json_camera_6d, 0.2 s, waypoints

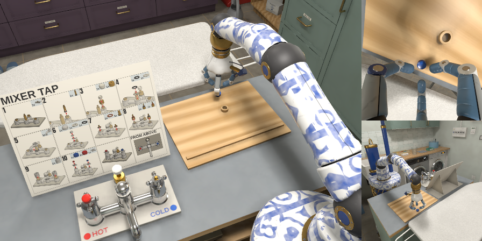R 134 -117 1209, 3 68 73, -94 26 -21, 35, tips 0 -25 132, 22 13 132, -23 13 132. Base. Camera 853, -3 -68 -73
{"arm": {"position": [0.134, -0.117, 1.209], "rotation": [0.336, 0.684, -0.647, -0.942, 0.262, -0.211], "gripper": 0.035, "thumb": [0.000, -0.025, 0.132], "index": [0.022, 0.013, 0.132], "middle": [-0.023, 0.013, 0.132]}, "base": [0.000, 0.000, 0.000]}

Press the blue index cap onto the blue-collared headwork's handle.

{"arm": {"position": [0.135, -0.111, 1.216], "rotation": [0.336, 0.684, -0.647, -0.942, 0.262, -0.212], "gripper": 0.036, "thumb": [0.000, -0.025, 0.132], "index": [0.022, 0.013, 0.132], "middle": [-0.023, 0.013, 0.132]}, "base": [0.000, 0.000, 0.000]}
